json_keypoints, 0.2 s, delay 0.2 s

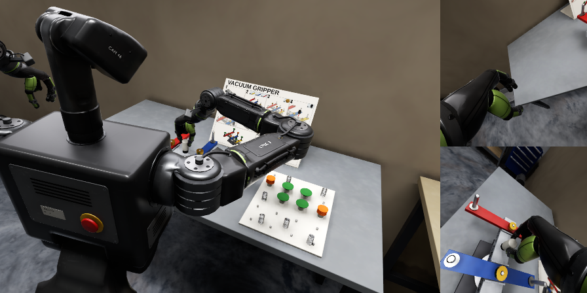R 460 -31 128, 0 0 -100, 34 94 0, 11, tips 15 28 125, 15 64 125, 7 45 63, -10 43 56, -22 42 51. L 328 422 265, 0 0 -100, -100 0 0, 42, tips 15 -19 124, 23 -76 125, 6 -76 125, -10 -40 66, -21 -39 59. Base. Camera -358 -343 660, 83 18 -53, 25 -97 6
{"right": {"points": [459.5, -30.9, 248.3, 454.6, -45.8, 128.3, 465.1, -16.4, 128.3], "thumb": [14.9, 28.4, 124.6], "index": [15.2, 64.1, 125.1], "middle": [6.6, 45.1, 63.0], "ring": [-9.9, 43.0, 55.9], "little": [-21.8, 41.8, 50.7]}, "left": {"points": [328.4, 421.8, 385.0, 297.2, 421.7, 265.0, 359.4, 421.9, 265.0], "thumb": [15.1, -18.6, 124.4], "index": [23.3, -75.8, 125.3], "middle": [6.1, -75.7, 125.2], "ring": [-9.8, -40.2, 65.7], "little": [-21.1, -38.7, 59.3]}, "base": [0.0, 0.0, 0.000]}

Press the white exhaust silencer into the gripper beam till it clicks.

{"right": {"points": [459.8, -30.9, 249.7, 452.7, -52.0, 129.7, 467.8, -9.9, 129.7], "thumb": [14.9, 19.2, 123.6], "index": [15.2, 72.8, 125.0], "middle": [6.6, 44.7, 68.1], "ring": [-9.9, 41.5, 59.9], "little": [-21.3, 40.3, 53.7]}, "left": {"points": [328.5, 421.9, 384.8, 297.2, 421.8, 264.8, 359.8, 422.0, 264.8], "thumb": [15.0, -18.7, 124.4], "ring": [-9.9, -40.2, 65.9], "little": [-21.6, -38.7, 59.3]}}
